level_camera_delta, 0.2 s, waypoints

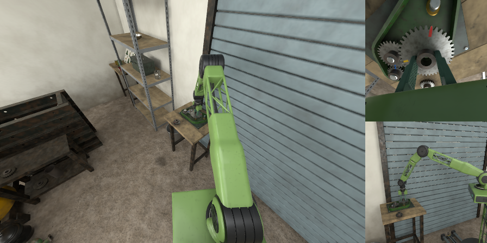R 148 889 972, 0 100 0, 42 0 -91, 39. Base. Head -5 46. Camera 977, 0 72 69, 100 0 0

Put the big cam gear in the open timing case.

R500504499500500500490 B500500500 E500500
